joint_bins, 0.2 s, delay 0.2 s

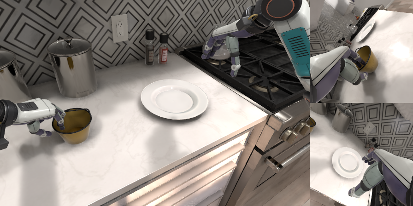R joints 70 42 -29 113 54 -113 40, 527 -227 247, 0 0 -100, 100 0 0, 93, tips 15 -10 122, 21 103 119, 4 105 123, -13 105 119, -28 101 98. L joints 70 33 -41 49 97 -78 -77, 684 234 69, 22 -18 -96, -20 95 -23, 23, tips 15 -28 122, 24 -67 123, 6 -66 123, -9 -31 78, -19 -33 71. Torso joints 405. Camera 159 218 520, 67 -42 -61, -51 -86 3

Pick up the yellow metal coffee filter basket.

128 128 128 128 128 128 128 255 128 128 128 128 128 128 128 128 128 128 128 128 128 128 128 127 128 128 128 128 129 128 66 128 128 128 128 128 128 128 128 128 128 128 128 128 128 128 128
